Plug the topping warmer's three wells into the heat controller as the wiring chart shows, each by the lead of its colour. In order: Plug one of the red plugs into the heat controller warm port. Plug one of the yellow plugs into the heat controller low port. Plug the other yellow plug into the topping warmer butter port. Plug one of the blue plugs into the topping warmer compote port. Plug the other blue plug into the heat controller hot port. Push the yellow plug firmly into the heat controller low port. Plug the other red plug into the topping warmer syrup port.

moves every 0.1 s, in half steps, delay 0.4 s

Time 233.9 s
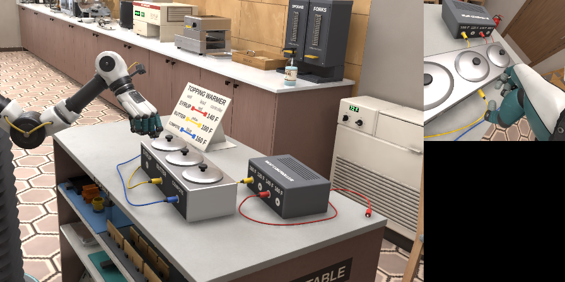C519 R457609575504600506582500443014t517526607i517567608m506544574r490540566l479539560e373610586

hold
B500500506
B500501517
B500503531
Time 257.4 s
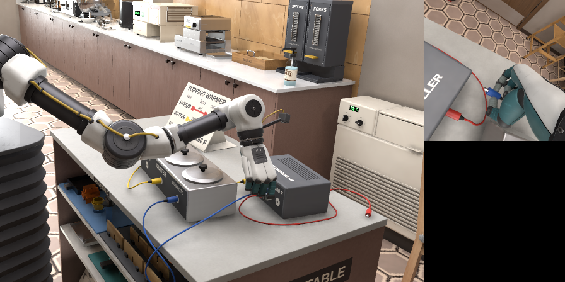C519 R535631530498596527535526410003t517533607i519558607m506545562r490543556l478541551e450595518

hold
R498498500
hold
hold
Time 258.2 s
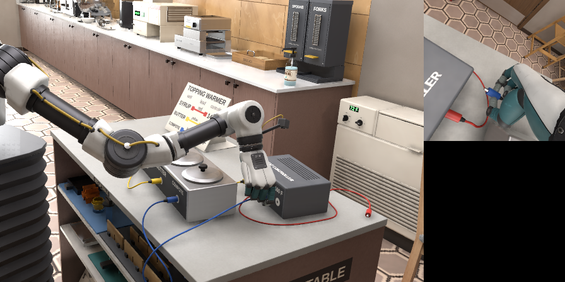C519 R535633530498596527535526410003t517533607i519558607m506545562r490543556l478541551e450599517

R505514512498502502500
R506518517498502504500
R506514517498502504500
R506512516498502504500
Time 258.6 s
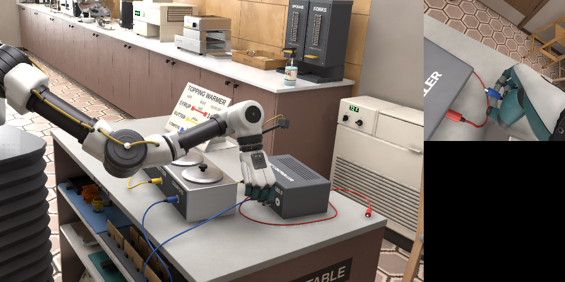C519 R535633530498596527535526410003t517533607i519558607m506545562r490543556l478541551e450599517

R505510514498502504500
R505508510498502504500
R503506510
R503504508
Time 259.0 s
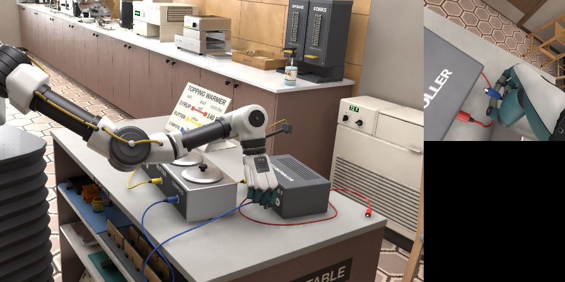C519 R537637533495596526533526409003t517533607i519558607m506545562r490543556l478541551e452599525

R501504506
R500504502
R498502502
R498500502
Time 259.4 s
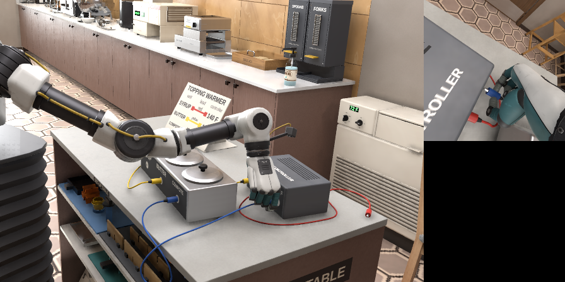C519 R539640535493597525531526409003t517533607i519558607m506545562r490543556l478541551e453596532

hold
hold
hold
hold
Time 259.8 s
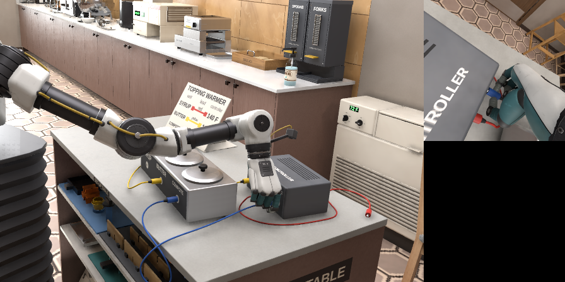C519 R539641536493597525531526409003t517533607i519558607m506545562r490543556l478541551e454596535

hold
R494494499
hold
hold
R496496498
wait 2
R498496500
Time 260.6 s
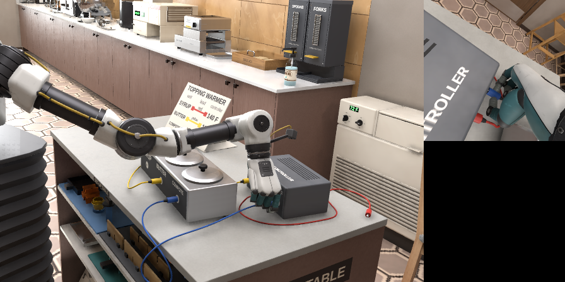C519 R539641536493597525531526409003t517533607i519558607m506545562r490543556l478541551e454596535

R500496500
R502496502
R500496502
R500496502
R500496502
hold
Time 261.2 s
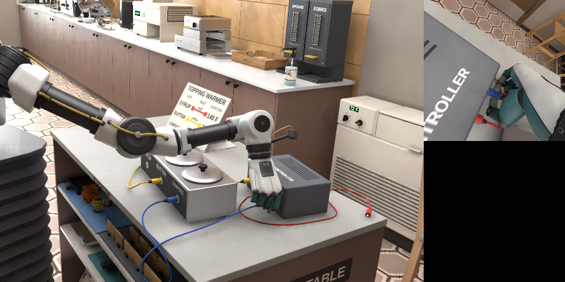C519 R540641536493597525531526409003t517533607i519558607m506545562r490543556l478541551e454595535

hold
Rt502505497
hold
hold
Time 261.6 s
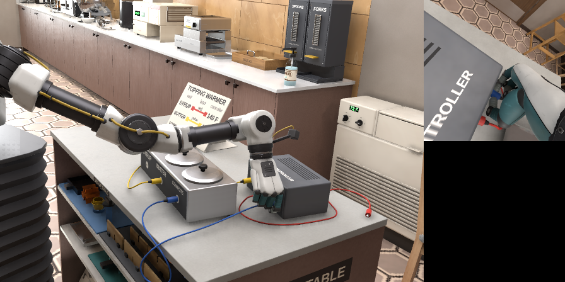C519 R541642537493597525531526409003t517533607i519558607m506545562r490543556l478541551e455593537

hold
R496494498500496500500
R496494498500492500500
hold
